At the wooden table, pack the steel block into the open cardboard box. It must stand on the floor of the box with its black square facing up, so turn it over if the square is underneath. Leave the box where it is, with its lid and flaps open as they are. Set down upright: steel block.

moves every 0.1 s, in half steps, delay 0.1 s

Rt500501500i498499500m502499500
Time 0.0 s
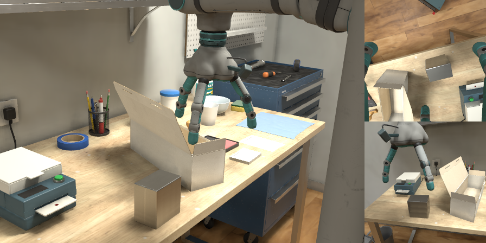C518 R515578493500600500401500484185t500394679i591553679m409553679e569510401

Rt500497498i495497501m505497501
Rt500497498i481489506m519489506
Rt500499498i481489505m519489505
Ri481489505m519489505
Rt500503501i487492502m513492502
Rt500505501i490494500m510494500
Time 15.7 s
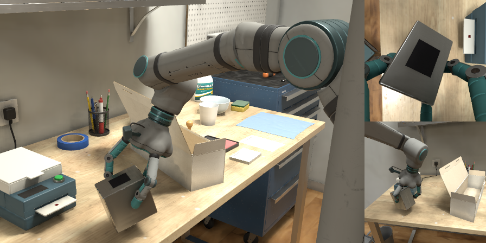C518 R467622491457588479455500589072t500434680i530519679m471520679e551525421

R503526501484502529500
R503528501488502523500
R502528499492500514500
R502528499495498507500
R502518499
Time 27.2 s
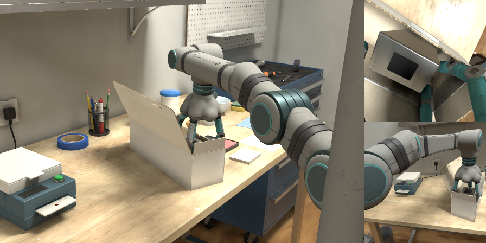C518 R512622562495600506559508419106t500379669i529517678m471518678e548562456

Rt500500502i516496500m484495500
hold
hold
hold
hold
hold
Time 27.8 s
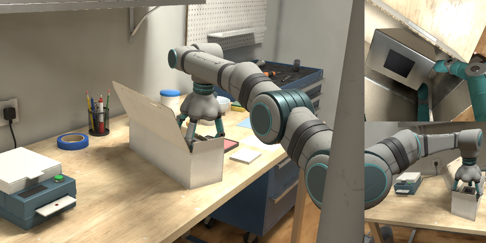C518 R512622562495600506559508419105t500376669i529510675m471511675e548561456

R502486499
R504464495503500501500
R504434495506500503500
R503418494505500504500t500493496i491509503m512510503
R509404488505500504500t500494497i488507502m513509503
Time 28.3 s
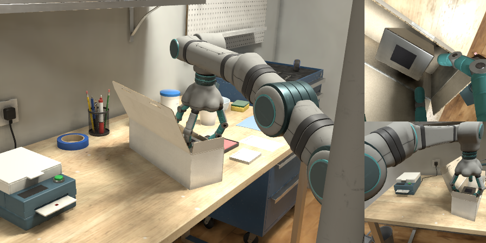C518 R513612561494599509559511420123t500376669i544511677m456511677e549557454

R514400480505500504500t500495497m511506501
R519398473505502504500t500497498m502500499
R524416468t500498499
R521432472500500500500m499499500
R515450478
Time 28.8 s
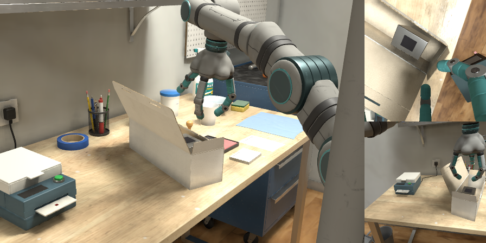C518 R517587555491599512558515420117t500368664i531518679m469519679e553543447

R508474486t500501501
hold
Rt500502501
R500500500t500502501
hold
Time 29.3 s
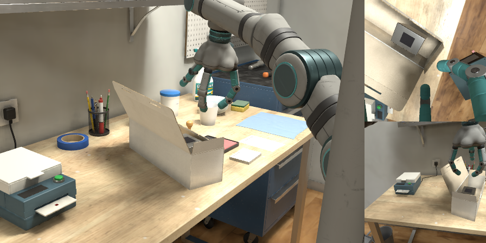C518 R519582553491599512558515420116t500370666i531518679m468518679e554540445

Rt500499499
Rt500498499
hold
hold
Rt500502501
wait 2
Rt500499499
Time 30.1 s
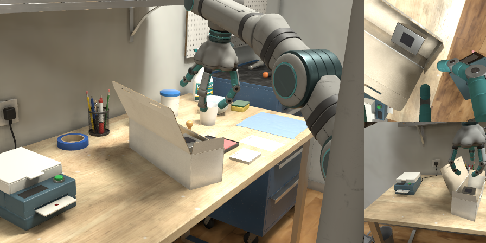C518 R519582553491599512558515420116t500370666i531518679m468518679e554540445

Rt500498499
hold
hold
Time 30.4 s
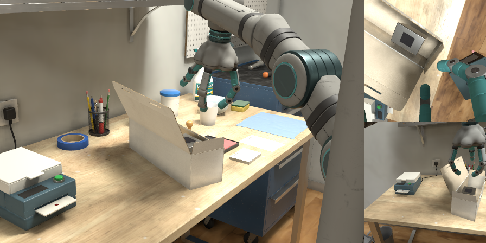C518 R519582553491599512558515420117t500368665i531518679m468518679e554540445

Rt500502501
hold
hold
Rt500499499
Rt500498499
hold
hold
Rt500501501
Rt500502501
hold
hold
Rt500499499
Rt500498499
hold
hold
Rt500502501
hold
hold
Rt500499499
Rt500498499
hold
hold
Rt500502501
hold
Rt500501500
Rt500499499
Rt500498499
hold
hold
Rt500501501
hold
hold
Rt500502501
hold
Rt500501500
Rt500498499
hold
hold
Rt500502501
hold
Rt500501500
Rt500498499
hold
hold
Rt500502501
hold
Rt500501500
Rt500498499
hold
hold
Rt500502501
hold
hold
Rt500499499
Rt500498499
Rt500498499
hold
Rt500502501
hold
Rt500501500
Rt500499499
Rt500498499
hold
hold
Rt500501501
hold
Rt500502501
hold
hold
Rt500498499
hold
Rt500499499
Rt500502501
hold
Rt500499500
Rt500498499
Rt500499499
Rt500502501
hold
Rt500499500
hold
hold
Rt500501501
hold
hold
Rt500502501
Rt500501500
hold
Rt500498498
hold
Rt500498499
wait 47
done
